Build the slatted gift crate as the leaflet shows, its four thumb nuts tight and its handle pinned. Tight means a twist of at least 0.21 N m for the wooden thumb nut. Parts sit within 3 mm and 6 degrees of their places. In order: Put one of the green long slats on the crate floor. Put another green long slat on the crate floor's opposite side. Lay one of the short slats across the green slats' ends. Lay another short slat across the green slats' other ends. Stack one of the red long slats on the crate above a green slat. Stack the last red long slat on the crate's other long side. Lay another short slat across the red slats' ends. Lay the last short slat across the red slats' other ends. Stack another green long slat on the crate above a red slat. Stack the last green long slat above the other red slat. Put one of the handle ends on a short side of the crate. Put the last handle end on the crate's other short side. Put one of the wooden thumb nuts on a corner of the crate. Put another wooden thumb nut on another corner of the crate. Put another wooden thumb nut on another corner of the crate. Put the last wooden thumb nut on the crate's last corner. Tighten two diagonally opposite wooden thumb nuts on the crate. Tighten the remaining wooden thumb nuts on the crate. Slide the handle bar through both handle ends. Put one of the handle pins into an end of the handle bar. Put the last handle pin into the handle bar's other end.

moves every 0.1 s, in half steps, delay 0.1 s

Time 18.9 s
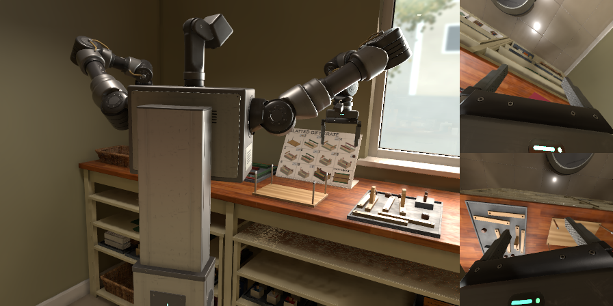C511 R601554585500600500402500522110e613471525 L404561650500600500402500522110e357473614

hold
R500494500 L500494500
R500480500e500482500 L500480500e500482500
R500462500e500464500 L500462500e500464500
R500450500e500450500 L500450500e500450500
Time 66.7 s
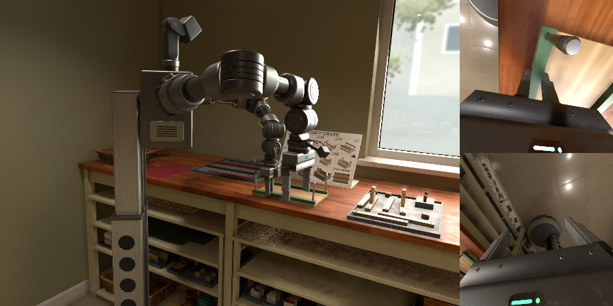C511 R547578503500600500437500422110e503494464 L545623646500600500553500585022e530520695

L500496500
hold
hold
hold
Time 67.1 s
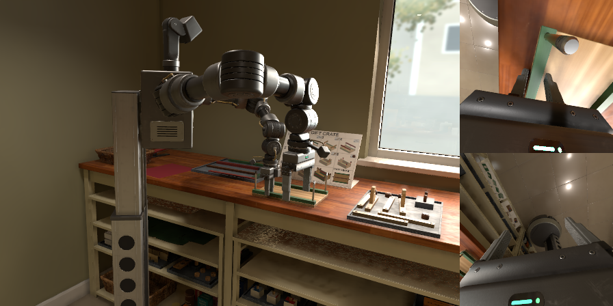C511 R547578503500600500437500422110e503494465 L545623646500600500553500585033e530520695

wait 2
L498480499
L498460503
L499448526503500500500
L498454558504500498500
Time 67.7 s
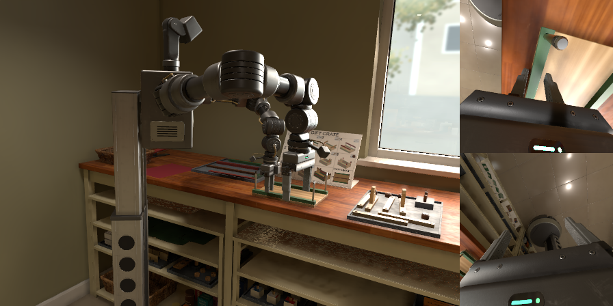C511 R547578503500600500437500422110e503494465 L545618647500600500553500585033e530517696

Re498500499 L496466591505500496500e478462568
L492478615508500496500
L492484625509500494500
L492488627511500495500
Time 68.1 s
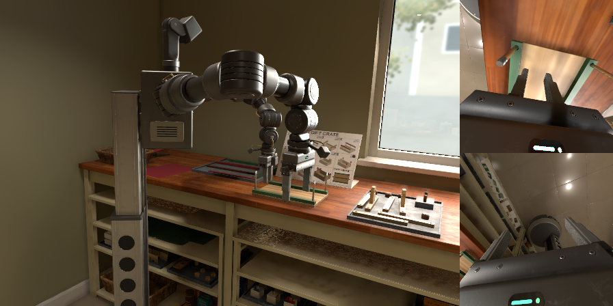C511 R547578503500600501437500422110e503494464 L544612665503600504553495585033e527510708

L495492624509500494500e455480581
L493494623511500495500
L493494623509500494500
L490496623509500494500e436502582
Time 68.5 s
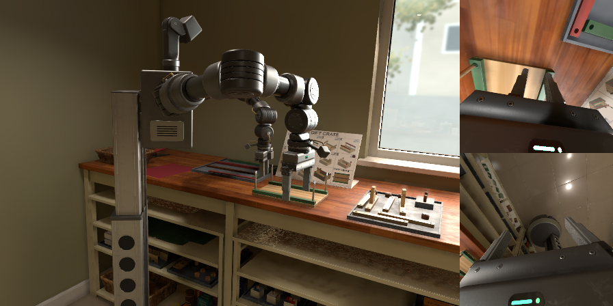C511 R547578503500600500437500422110e503494465 L543610686506599510552488584033e518506724

L491496629509500494500e432514582
L493498630511500495500e429512575
L493496630512500494500e431504566
L491498626510500493500e425510564
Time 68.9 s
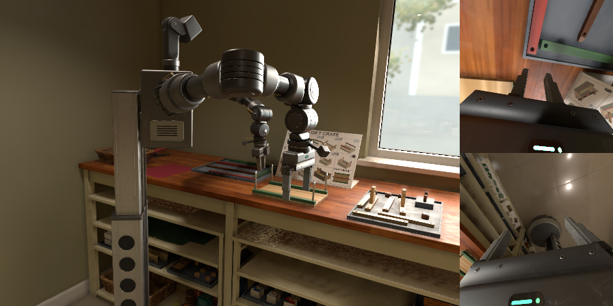C511 R547578503500600500437500422110e503494465 L542609714510598516552481583033e505507740

L495492624510500493500e426510558
L494496626509500494500
L497496624509500494500
L500496623509500494500
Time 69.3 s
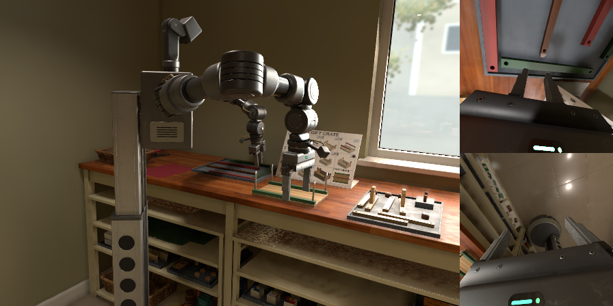C511 R547578503500600500437500422110e503494465 L540609738514596522551473582033e490509751

L497498624512500494500
L492500627512500494500
L491500629510500493500
L492498627509500494500
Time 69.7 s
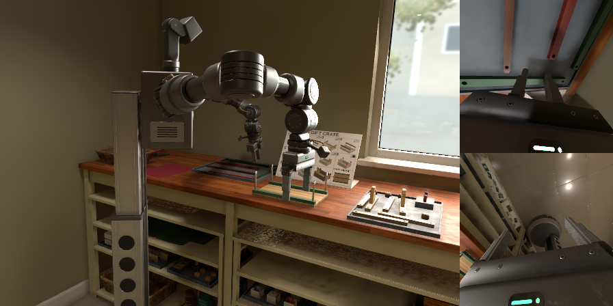C511 R547578503500600500437500422110e503494465 L540608762518594529550466580033e479511758

L494496626509500494500
L494498629510500493500
L493502630510500493500
L492504632510500493500
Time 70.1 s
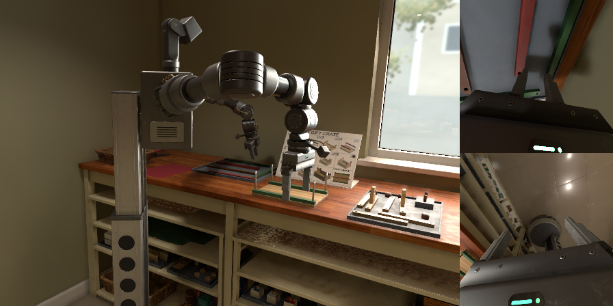C511 R547578503500600500437500422110e503494465 L538608784521592533549461578033e471513761

L493502630509500494500
L494500626510500493500
L496500615509500494500
L496504598509500494500
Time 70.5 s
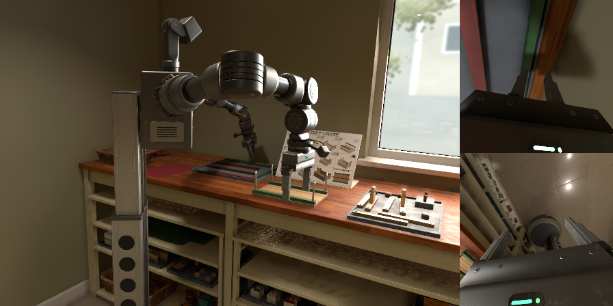C511 R547578503500600500437500422110e503494464 L537608809524589539547454575033e470516761

L501512557
L502522521
L506518499
L502508497
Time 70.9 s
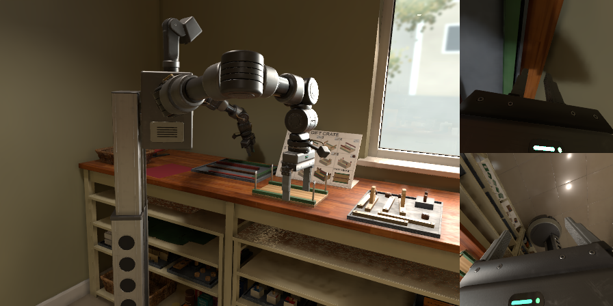C511 R547578503500600500437500422110e503494465 L536611823527587542546450573033e474521759

hold
hold
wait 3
L503500500
hold
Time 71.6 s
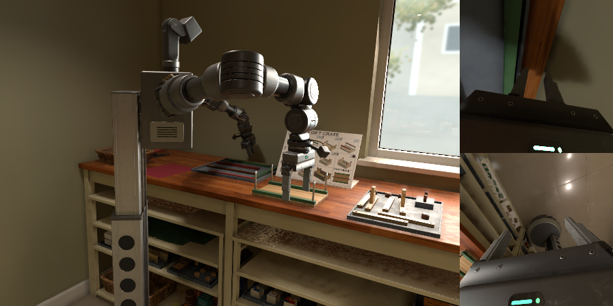C511 R547578503500600500437500422110e503494465 L536612823527587542546450573033e474522759

hold
hold
L500512500
L500524500
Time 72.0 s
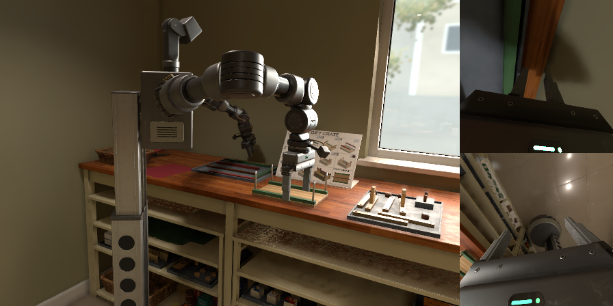C511 R547578503500600500437500422110e503494465 L537612823527587542546450573033e475522759

L500532500
L500532500
L501528498
L501520498
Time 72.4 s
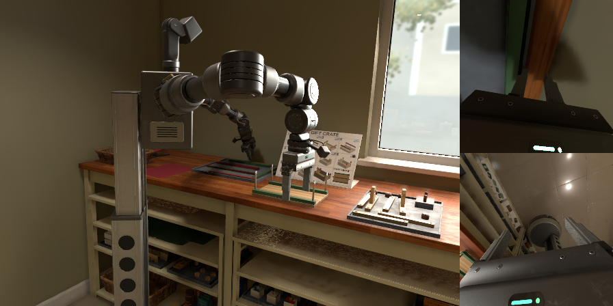C511 R547578503500600500437500422110e503494465 L537618823527587542546450573033e477526757

L496510492
L492504487
L487502481
L486502475
